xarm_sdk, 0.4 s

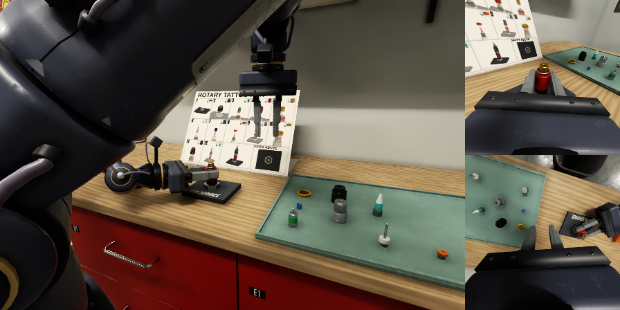R 501 -264 192, 0 0 -100, -31 95 0, 26. L 543 -99 61, 73 -68 -9, -68 -73 0, 29. Base. Camera 16 -403 288, 87 40 -29, 41 -91 -3
right.set_servo_cartesian([501.4, -264.1, 192.2, -179.9, -0.3, -161.9])
right.set_gripper_position(201)
left.set_servo_cartesian([542.5, -99.1, 60.9, -179.5, -84.6, -43.5])
left.set_gripper_position(221)
base.move(0.0, 0.0, 0.0)

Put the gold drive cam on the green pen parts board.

right.set_servo_cartesian([521.7, -181.2, 183.0, -179.9, 0.0, -168.6])
left.set_servo_cartesian([542.7, -99.2, 60.8, -179.7, -84.7, -43.3])
left.set_gripper_position(0)
base.move(0.0, 0.2, 0.0)
